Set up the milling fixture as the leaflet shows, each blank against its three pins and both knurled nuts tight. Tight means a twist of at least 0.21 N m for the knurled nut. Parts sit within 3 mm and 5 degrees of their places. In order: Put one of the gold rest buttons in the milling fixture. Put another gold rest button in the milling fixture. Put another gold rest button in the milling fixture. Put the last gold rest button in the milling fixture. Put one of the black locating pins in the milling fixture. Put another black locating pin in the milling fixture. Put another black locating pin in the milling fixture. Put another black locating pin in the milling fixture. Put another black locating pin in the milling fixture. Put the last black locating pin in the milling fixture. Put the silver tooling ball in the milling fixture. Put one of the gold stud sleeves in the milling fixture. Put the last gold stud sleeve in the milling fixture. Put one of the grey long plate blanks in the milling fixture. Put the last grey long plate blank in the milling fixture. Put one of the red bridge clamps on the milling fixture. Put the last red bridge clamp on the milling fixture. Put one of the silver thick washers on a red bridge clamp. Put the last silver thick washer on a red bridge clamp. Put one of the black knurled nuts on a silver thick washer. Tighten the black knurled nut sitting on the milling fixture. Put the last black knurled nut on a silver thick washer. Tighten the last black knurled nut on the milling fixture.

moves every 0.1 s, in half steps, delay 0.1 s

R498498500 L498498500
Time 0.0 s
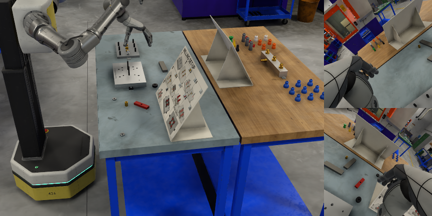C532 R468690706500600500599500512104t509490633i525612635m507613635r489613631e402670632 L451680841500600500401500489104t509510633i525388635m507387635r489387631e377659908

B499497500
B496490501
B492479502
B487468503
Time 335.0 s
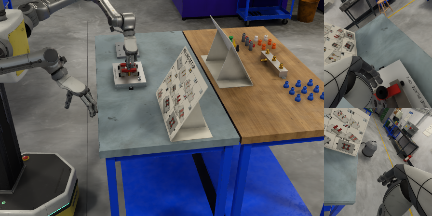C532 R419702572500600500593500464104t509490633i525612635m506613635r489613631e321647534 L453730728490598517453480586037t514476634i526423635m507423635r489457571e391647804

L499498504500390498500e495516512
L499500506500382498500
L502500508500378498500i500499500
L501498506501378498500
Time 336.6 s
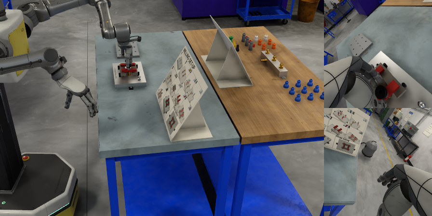C532 R419702572500600500593500464104t509490633i525612635m506613635r489613631e321647534 L453731729499598481499481402037t514476634i526422635m507423635r489457571e405651783

hold
L500498502
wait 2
Lm500501500
Lt501496500i500503500m500504500
Lt501493500i500507500m500508500
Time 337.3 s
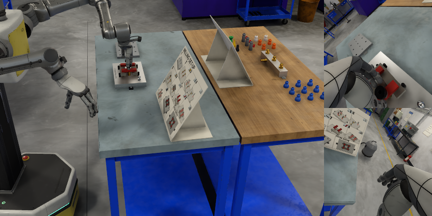C532 R419702572500600500593500464104t509490633i525612635m506613635r489613631e321647534 L453731729499598481499481402036t514475634i526423635m507423635r489457571e405651783

Lt501491500i500510500m500505500
Lt501497500i500504500m500505500
Lt500502500i500504500m500504500
Lt501491497i499503499m500505498
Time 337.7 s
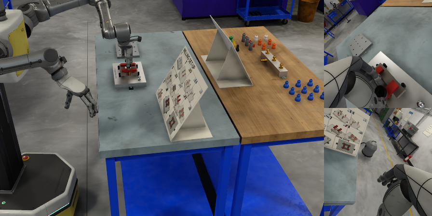C532 R419702572500600500593500464104t509490633i525612635m506613635r489613631e321647534 L453731729499598481499481402024t515471634i526430635m507430636r489457571e405651783

Lt502477493i498510497m499510496r500499497
Lt503472491i498510496m499510495r500500497
L500500502500532498500t503474492i499510497m499510496r500500497
L501500504498576499500t502473490i499512496m500511495r500500497e485496530
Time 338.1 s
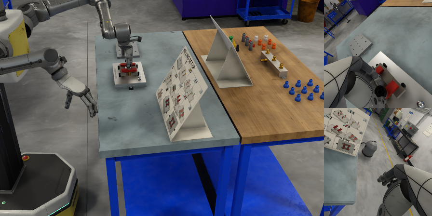C532 R419702572500600500593500464104t509490633i525612635m506613635r489613631e321647534 L453731729499598481497481402021t515469634i525432635m506432635r489456568e405651784

L503498503498604500500t503471489i498513496m500513495r500500497
L502500501500612500500t503468487i498515495m500514494r500500497
L502500500500614498500t503467487m499515494r500499497e468504555
L502500500498614499500t503468488i498514495m499514494r500499497
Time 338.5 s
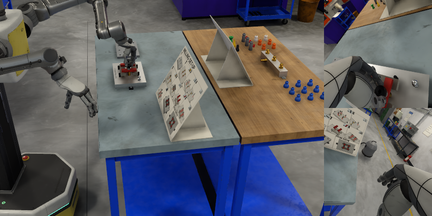C532 R419702572500600500593500464104t509490633i525612635m506613635r489613631e321647534 L453731729486598487432481429020t516468634i526432635m507432635r489456565e399650794

L501500498498614499500t502471489i497513496m500512495r500499497e464504554
L501500498498614499500t502473490i497511496m500511495r500499498
L500500498498614499500t502475491i498510497m500510496e470498538
L498500499498614499500t501476492m500509496r500498499
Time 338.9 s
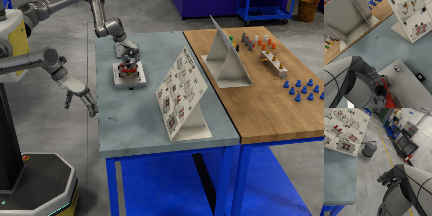C532 R419702572500600500593500464104t509490633i525612635m506613635r489613631e321647534 L454731728480598501402480502020t515469634i525432635m506432635r489455561e393650803

L497500497498610499500t501477492i499510497
L498500499498606499500t501478493
L496500499498604499500t501478493i498509497m500508497
L496500499498604500500t501478493e514518488
